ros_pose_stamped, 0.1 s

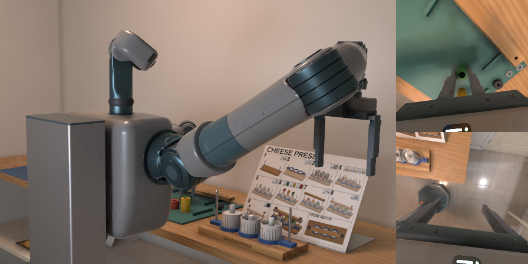R 352 -482 330, 0 0 -100, 0 -100 0, 128. L 635 368 44, 0 0 -100, 80 -61 0, 35. Base. Camera -814 -1181 592, 69 71 -14, 72 -70 1
right_pose: {position: {x: 0.3516, y: -0.4818, z: 0.3303}, orientation: {x: -1.000, y: 0.000, z: 0.001, w: 0.001}}
right_gripper: {position: 0.1280}
left_pose: {position: {x: 0.6346, y: 0.3679, z: 0.0443}, orientation: {x: -0.896, y: -0.444, z: 0.002, w: 0.001}}
left_gripper: {position: 0.0345}
base: {forward: 0.0000, left: 0.0000, turn_left: 0.000}

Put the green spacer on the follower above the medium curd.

right_pose: {position: {x: 0.3518, y: -0.4817, z: 0.3304}, orientation: {x: -1.000, y: 0.000, z: 0.000, w: 0.000}}
left_pose: {position: {x: 0.6341, y: 0.3653, z: 0.0685}, orientation: {x: -0.896, y: -0.444, z: 0.001, w: 0.001}}
left_gripper: {position: 0.0245}
base: {forward: -0.0001, left: -0.0001, turn_left: 0.000}
